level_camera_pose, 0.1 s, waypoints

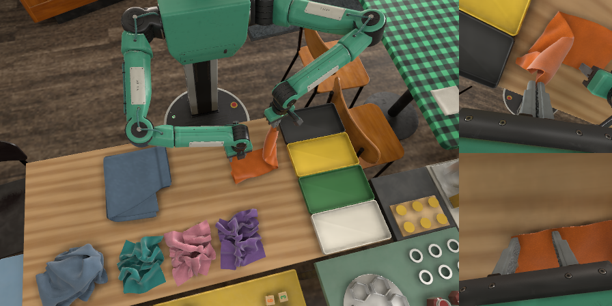R 76 1279 553, 0 100 -1, 95 0 31, 50. L 225 1121 636, 0 100 0, -87 -1 -49, 2. Base. Camera 1293, 3 91 41, 100 -3 0
R519820388500600499595500531050 L556780409500600500413499451002 B500500500

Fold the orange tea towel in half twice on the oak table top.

R519820388499600500595501530042 L556780409500600500412500452002
